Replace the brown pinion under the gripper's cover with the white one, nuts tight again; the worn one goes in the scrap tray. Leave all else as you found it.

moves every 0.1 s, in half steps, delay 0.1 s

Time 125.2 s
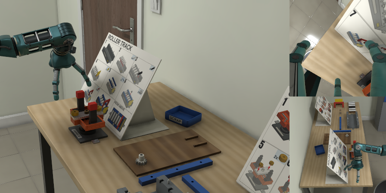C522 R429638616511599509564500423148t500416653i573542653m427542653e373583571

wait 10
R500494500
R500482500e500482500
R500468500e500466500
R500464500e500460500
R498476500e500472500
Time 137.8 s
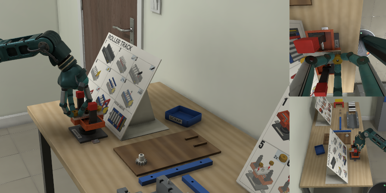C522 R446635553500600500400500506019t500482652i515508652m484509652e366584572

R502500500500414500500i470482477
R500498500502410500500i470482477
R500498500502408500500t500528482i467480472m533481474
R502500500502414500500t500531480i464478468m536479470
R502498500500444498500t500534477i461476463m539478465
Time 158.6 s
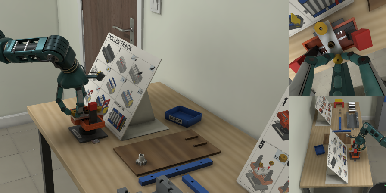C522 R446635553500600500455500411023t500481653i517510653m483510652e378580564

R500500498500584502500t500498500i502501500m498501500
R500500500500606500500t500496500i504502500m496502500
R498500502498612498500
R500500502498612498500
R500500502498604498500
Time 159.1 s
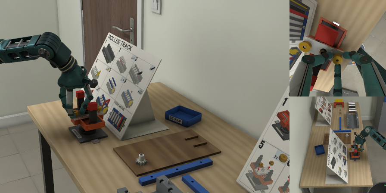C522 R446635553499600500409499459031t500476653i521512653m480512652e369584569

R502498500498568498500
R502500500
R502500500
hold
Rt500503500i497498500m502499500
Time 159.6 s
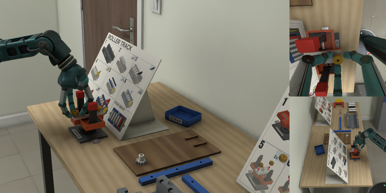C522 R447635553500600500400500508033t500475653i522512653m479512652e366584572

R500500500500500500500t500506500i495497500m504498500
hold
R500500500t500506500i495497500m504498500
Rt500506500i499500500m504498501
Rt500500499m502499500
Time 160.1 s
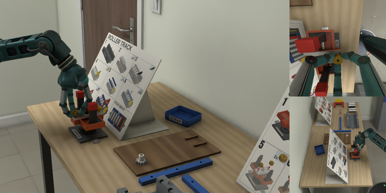C522 R446635553500600500400500508023t500482653i518510653m483510653e366584572

Rt500505497i492495496m506497497
Rt500509495i486492493m511494493
R500500500500492500500t500511495m511494494
R500500500500456500500
R498498500500416502500t500510496
R498498500502392500500
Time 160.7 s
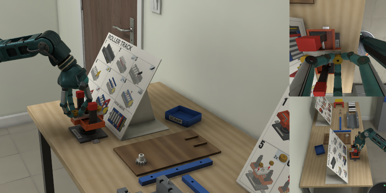C522 R446635553500600500400500496020t500482652i516509653m484509652e366584572

R500500500502386500500t500511495i487492493m511493494
R500500500502386500500t500513494i485491492m513492493
R500498500500392500500t500514494i483490491m515491492
R500498500502430500500
hold
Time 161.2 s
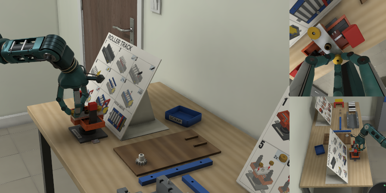C522 R446635553500600499446500416019t500483652i516509652m484509652e376581565

Rt500511495i486491493m513492493
Rt500509496i489493494m511494494
hold
Ri488493494
hold
hold
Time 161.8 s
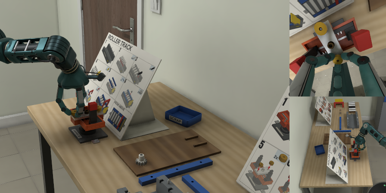C522 R447635553500600500456500410020t500483653i516509653m484509652e379580564

hold
Rt500505498i494496497m506497497
Rt500501500i499500500m500500501
R498498500500502500500t500499500i501500500m499500500
R498498500500510500500t500498500i501501500m499501500
R498500498500546500500t500498499i502501499m498501499
R500500500498584500500t500498499i502501499m498501499
R500500502498606500500t500495500i504502500m496502500
R500500502498610500500m497501500
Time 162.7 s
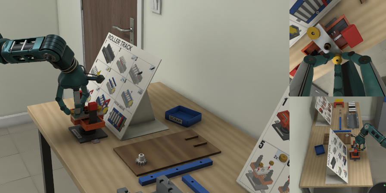C522 R446635552499600500431499427026t500479653i519511652m481511652e374582566

R500500500500612498500t500497500i502501500
R500500500500604498500
R502500500498568498500
R502500502
hold
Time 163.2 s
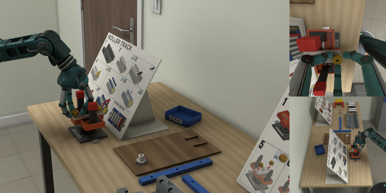C522 R446635553500600500400500506033t500475653i522512652m479512652e366584572

R500500500500500500500
hold
Rt500503500i498499500m501499500
Rt500505500i496498500m503498500
Rt500505500
Rt500505500i496498500m503498500
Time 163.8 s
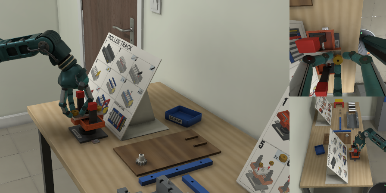C522 R447635553500600500400500508028t500478653i519511652m480511652e366584572

Rt500505500i496498500m503498500
Rt500505500i496498500m503498500
R498500500500492500500t500501500i499499500m501500500
R498500500500456502500t500506497i493496496m507496497
R498500500500416502500t500511494i487492492m513493493
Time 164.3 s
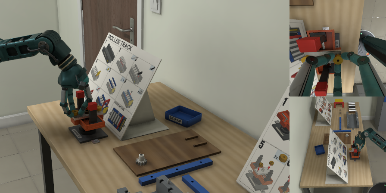C522 R447635553500600500400500503022t500481653i517510653m482510653e366584572

R498500500502392500500t500514493i484491491m516491491
R498500500502386500500
R498500500502386500500
R498498500502392500500
R498498498502430500500
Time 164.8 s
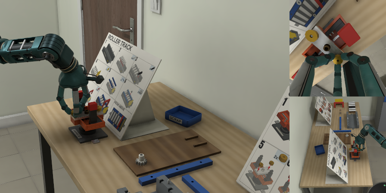C522 R446635553500600499438499421019t500483652i515509652m484509652e374582566

R500498498502470500500
hold
hold
R500498498500502500500t500510495i488493494m511493494
Rt500503498i496498498m504498498
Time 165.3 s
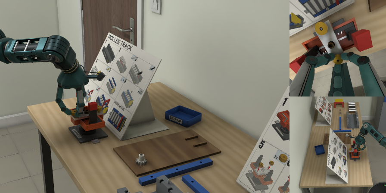C522 R446635553500600500457500410019t500483652i515509652m484509652e379580564

R498498498500504500500t500499500i501500500m499500500
R498498500500510502500t500499500i501501500
R498500500500546502500t500499500i502501500m499501500
R500500500498584500500t500499500i502501500m498501500
R498500500498606500500t500497500i503502500m496502500
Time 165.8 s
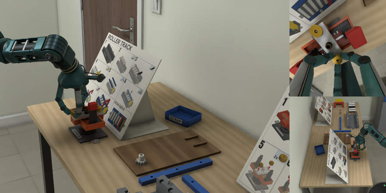C522 R446635553499600500438500421025t500479653i517510652m482510652e377581565

R498500502500612500500t500497499m498501500
R500500502500612498500t500497499i502501500
R502500502498604498500t500498500i502501500
R502500502498566498500m499500500
R502500502500528498500
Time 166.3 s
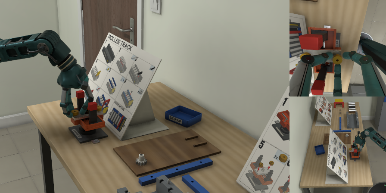C522 R446635553500600500400500502031t500476652i521512652m479512652e366584571

R500500500500506500500
hold
hold
Rt500503500i498499500m501499500
Rt500505500i496498500m503498500
Rt500505500
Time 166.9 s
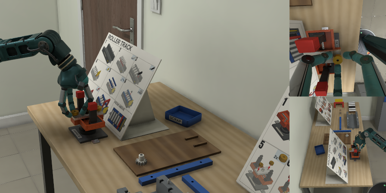C522 R446635553500600500400500508032t500476653i521512652m479512652e366584572

Rt500505500i496498500m503498500
Rt500505500i496498500m503498500
Rt500501500i499500500m503498501
R500500500500492500500m501499500
R498500500500456500500t500506497i493496497m505497497
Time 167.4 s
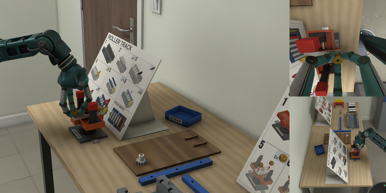C522 R446635553500600500400500508023t500481653i517510653m483510653e366584572

R498502500500416500500t500512495i487492494m511494494
R500502500500392500500i488493494
R500500500502386500500t500513495i488493494m511493494
R498500500502386500500t500513494i486492493m513492493
R498500500500392500500t500514493i485491491m515491491
